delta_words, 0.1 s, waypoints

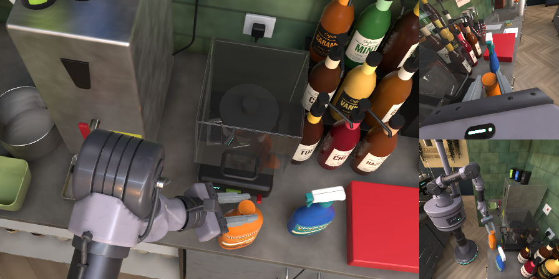R 127 1054 339, 78 57 25, 31 0 -95, 38. Camera 1303, 4 90 43, 100 -4 0

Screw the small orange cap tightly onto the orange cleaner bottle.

R left 1 down 2 cw 14 close 10
